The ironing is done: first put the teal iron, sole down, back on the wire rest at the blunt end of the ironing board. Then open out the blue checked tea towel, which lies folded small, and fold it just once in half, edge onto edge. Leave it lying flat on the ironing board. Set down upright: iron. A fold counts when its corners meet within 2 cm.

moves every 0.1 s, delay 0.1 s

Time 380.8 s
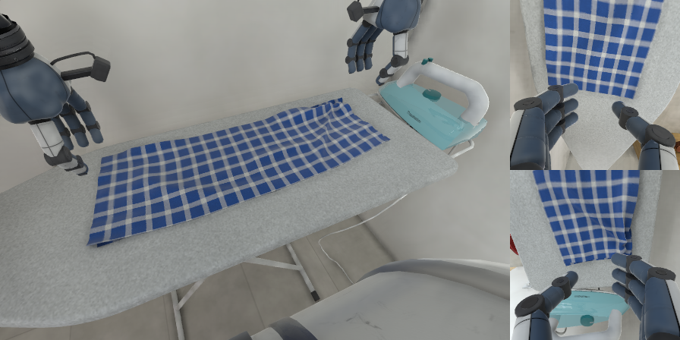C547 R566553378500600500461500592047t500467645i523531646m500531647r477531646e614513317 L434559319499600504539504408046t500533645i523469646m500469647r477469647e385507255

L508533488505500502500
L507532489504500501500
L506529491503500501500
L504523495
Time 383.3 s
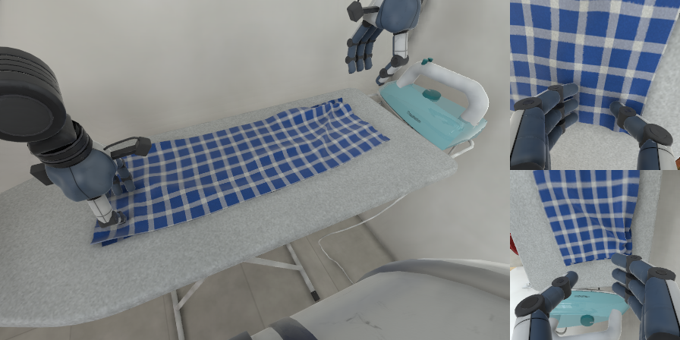C547 R566553378500600500461500592047t500467645i523531646m500531647r477531646e614513317 L441583312496599511538512408043t500530645i523469646m500469647r477469647e382516256

hold
Lt500507501
L500497499t500507501
L500488499t500508501
L500478500t500504500
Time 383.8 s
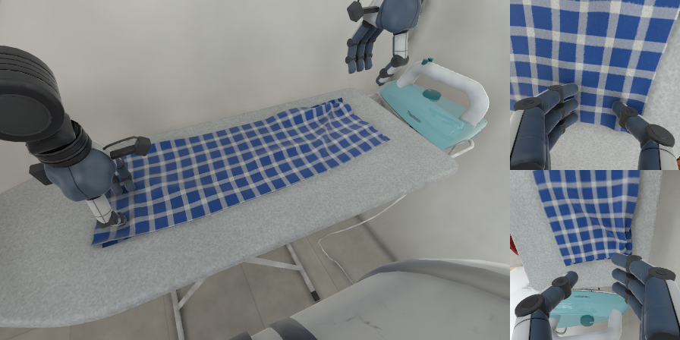C547 R566553377500600500461500592047t500467645i523531646m500531647r477531646e614513317 L441582312496599511538512408047t500534645i523469646m500469647r477469647e382515255

L500473501t500498499
L497469504499500499500e502490498
L492466510496500499500t500496500
L487465515495500498500
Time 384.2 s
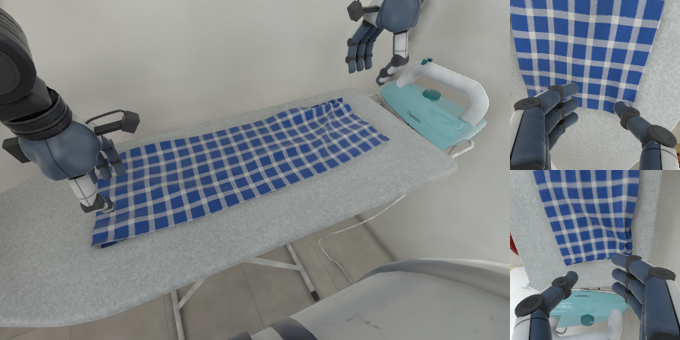C547 R566552378500600501461499592047t500467645i523531646m500531647r477531646e614513317 L440570313496599510538511408048t500535645i523469646m500469647r477469647e383511254

L485464517494500498500
L485467517494500498500
L487473515495500498500
L491482510497500499500
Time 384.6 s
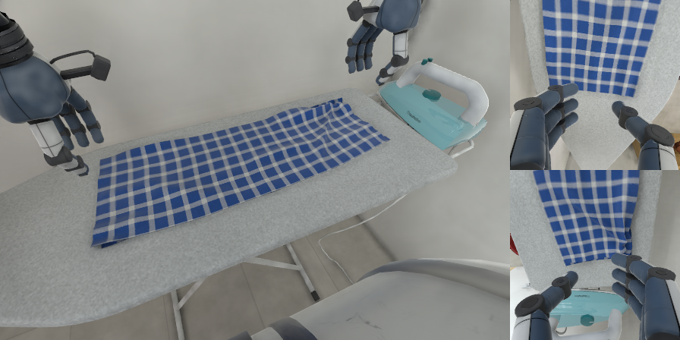C547 R566552378500600501461499592047t500467645i523531646m500531647r477531646e614513317 L434556320500600502539502408045t500533645i523469646m500469647r477469647e385506255

hold
hold
hold
hold
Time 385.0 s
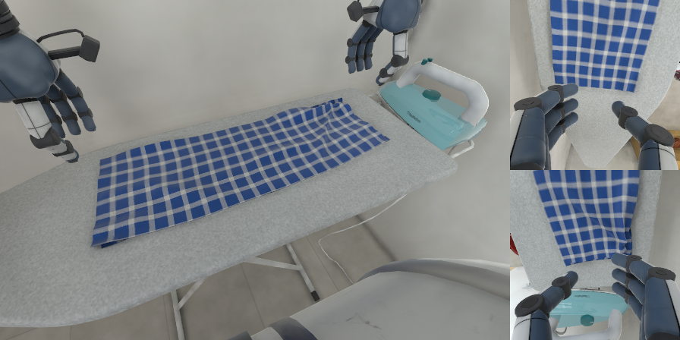C547 R566552378500600501461500592047t500467645i523531646m500531647r477531646e614513317 L432552321500600500539500408045t500532645i523469646m500469647r477469647e387504257

L500500500
hold
hold
hold
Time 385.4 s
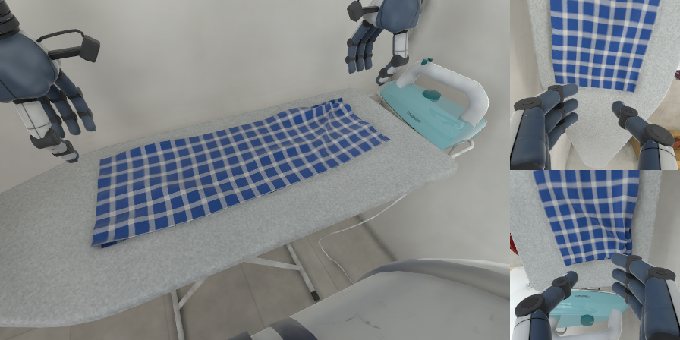C547 R566552378500600501461500592047t500467645i523531646m500531647r477531646e614513317 L432552321500600500539500408045t500532645i523469646m500469647r477469647e387504257

hold
hold
hold
hold
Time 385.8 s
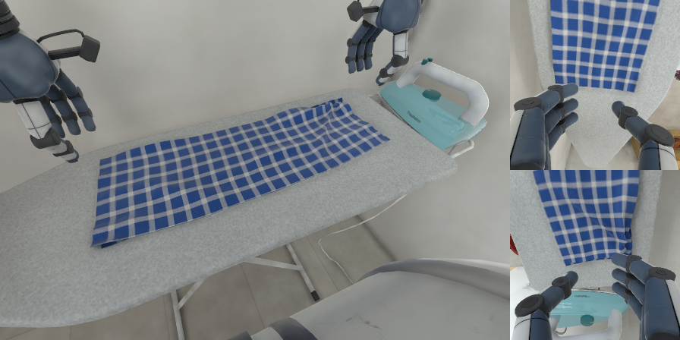C547 R566553378500600500461500592047t500467645i523531646m500531647r477531646e614513317 L432552321500600500539500408045t500532645i523469646m500469647r477469647e387504257

done
